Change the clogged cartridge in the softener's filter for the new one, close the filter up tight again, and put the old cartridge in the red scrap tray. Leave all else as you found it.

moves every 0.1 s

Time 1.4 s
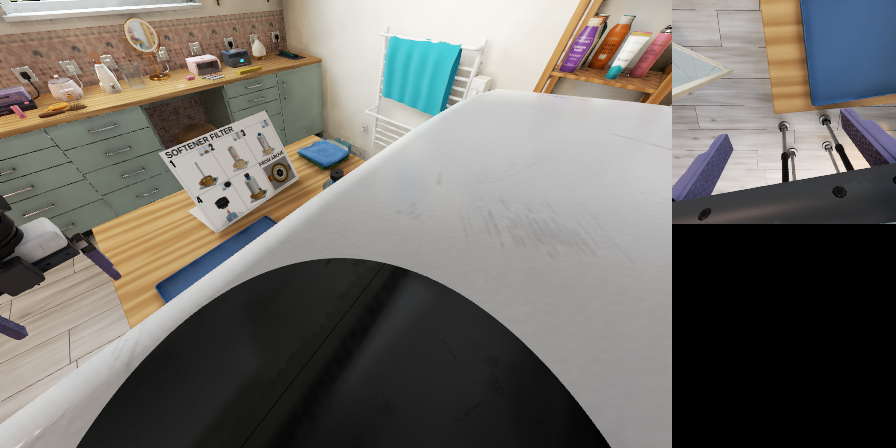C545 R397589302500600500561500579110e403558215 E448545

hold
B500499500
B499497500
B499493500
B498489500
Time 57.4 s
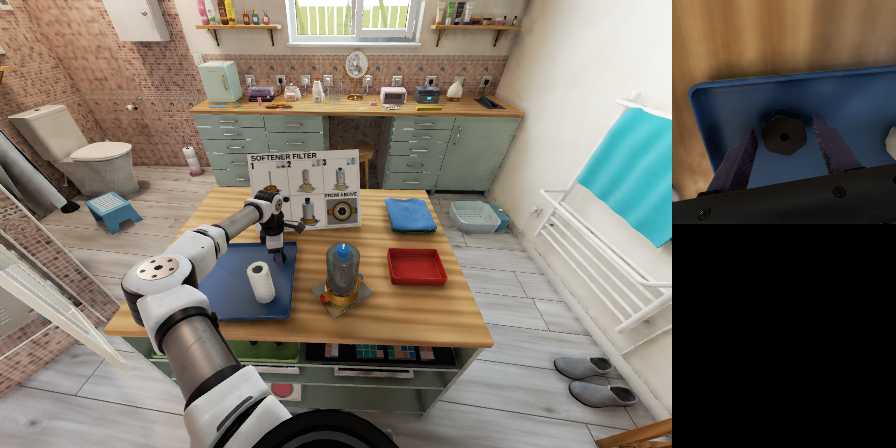C540 R451658400500600500519500402057e432581313 E494540

R499470500
R499460500
R500454500
R503452500
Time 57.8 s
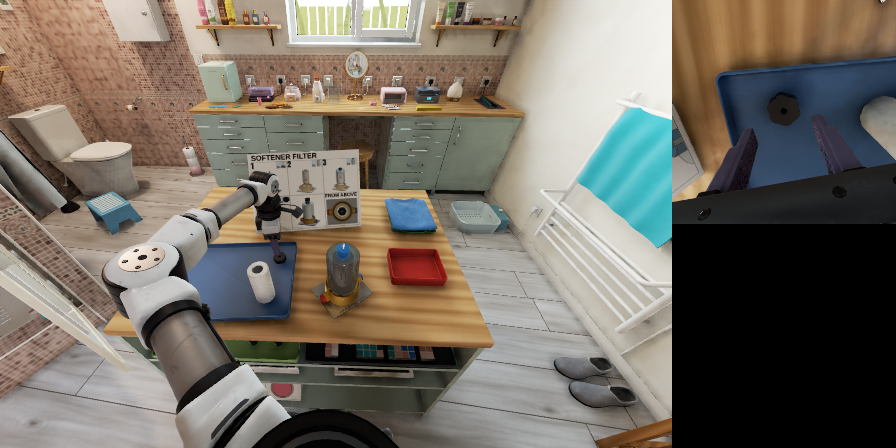C540 R451641400500600500519500402057e431574312 E494540

R505452499e501479498
R509454496
R514456493500500500503
R520459491
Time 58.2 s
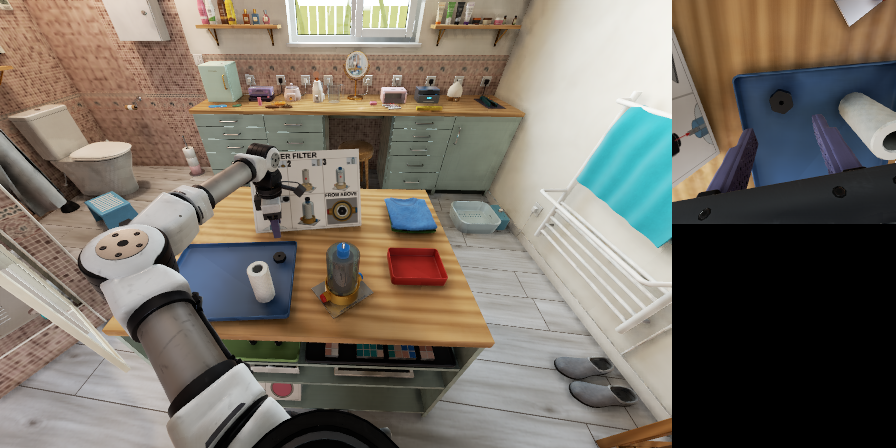C540 R456622398500600501519501402057e431564311 E494540

R525462489
R528464488499500500497
R529465487
R532470485
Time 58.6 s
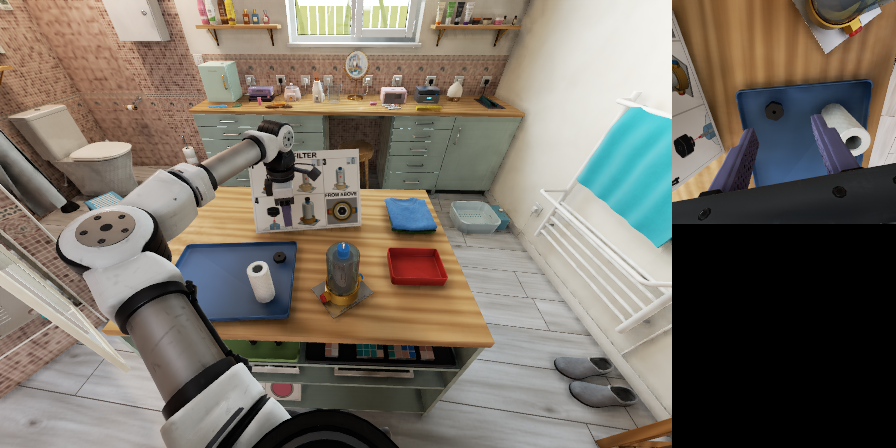C540 R467608393500600500519500402055e432555309 E494540

R535476482
R537485478
R539491475
R540496474
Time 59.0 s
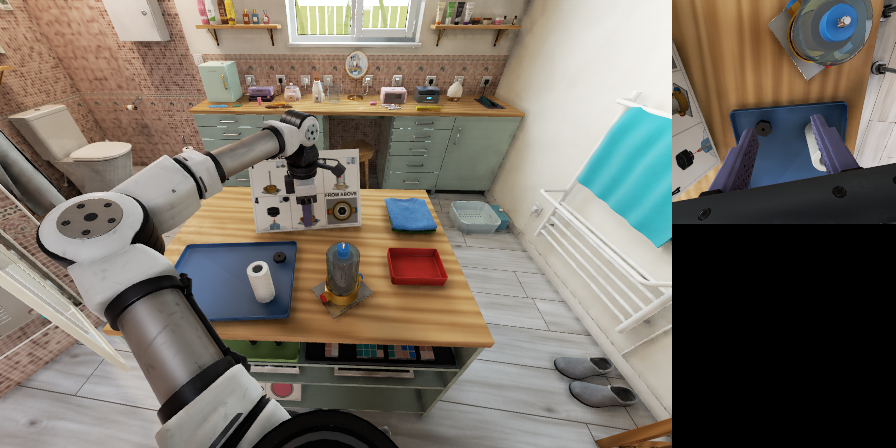C540 R480602385499600500519500402055e434549308 E494540

R540497474500500499503e502495500
R540498475
R539500475500500500497
R536509477
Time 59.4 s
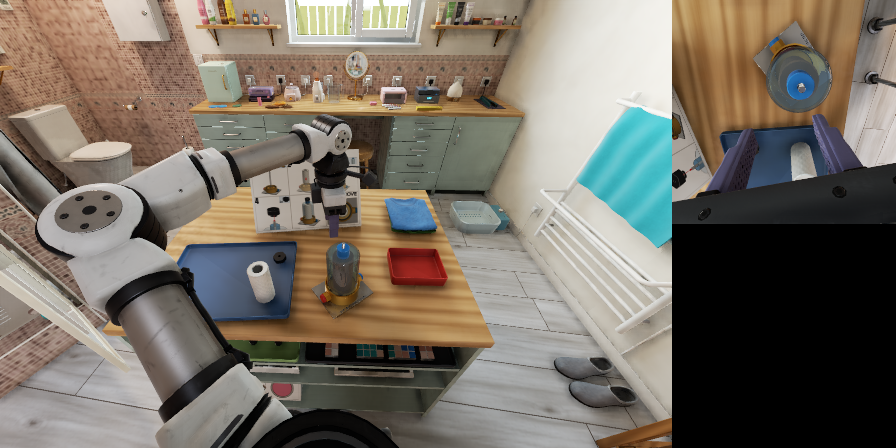C540 R498602373499600501519501402058e435546308 E494540

R529521481499500500493
R517531489
R507533496
R500527499
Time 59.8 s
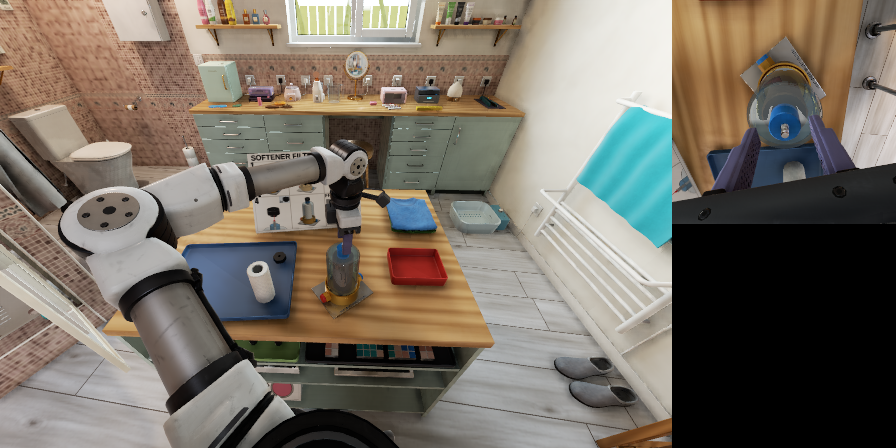C540 R505614369499600500519500402051e436549311 E494540

R499518499
R499511500
R499509500
R500507500
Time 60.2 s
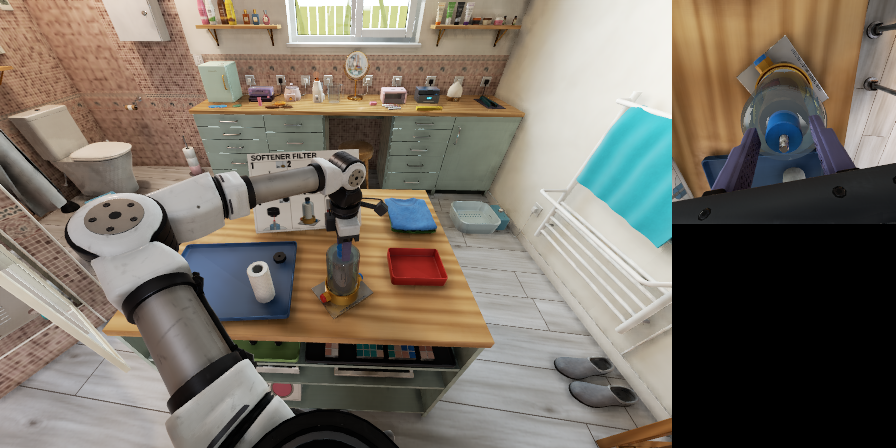C540 R504618369500600500519500402051e436552311 E494540

R500504500
hold
hold
R500500500500500500460
R500500500500500500460
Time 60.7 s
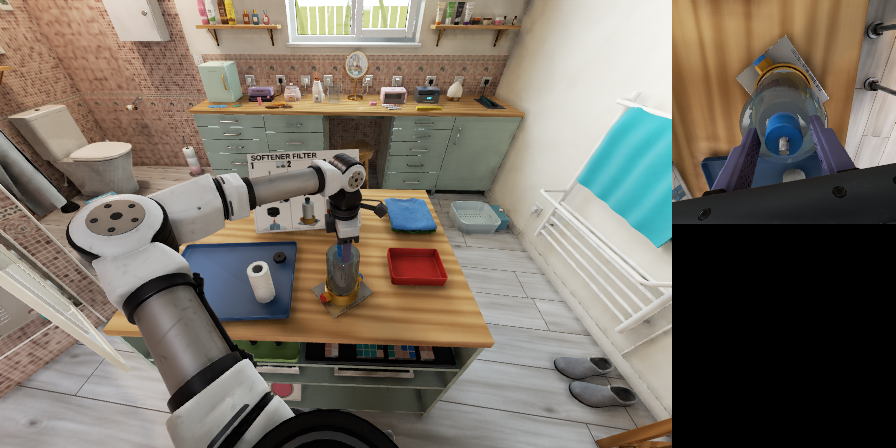C540 R504619369500600500519500402048e435552311 E494540

R500500500500500500460
R500500500500500500460
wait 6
R500499500
R500496500
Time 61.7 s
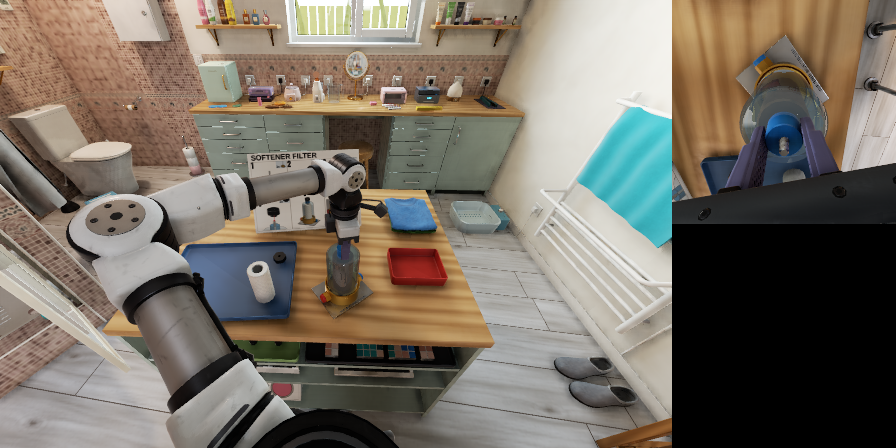C540 R504619369500600500519500402034e435552311 E494540

R500492500
R500489500
R500487500e499498499
R500485500
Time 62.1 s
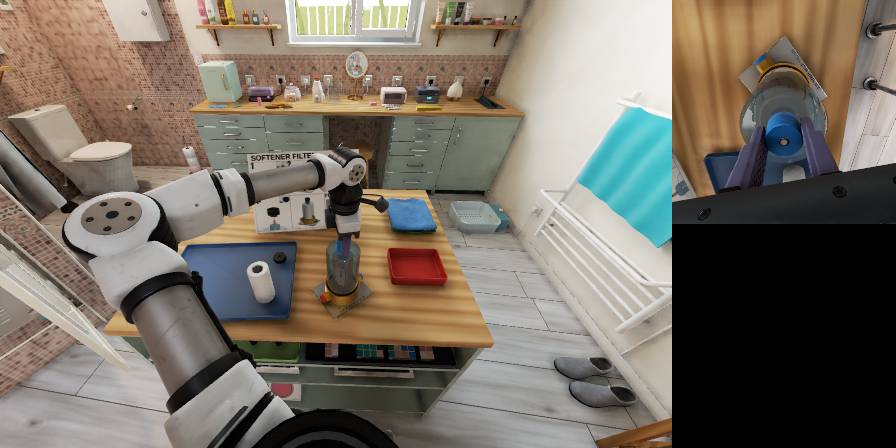C540 R504615369500600500519500402034e436551311 E494540

R500484500
R500484500
R499485500
R500487500
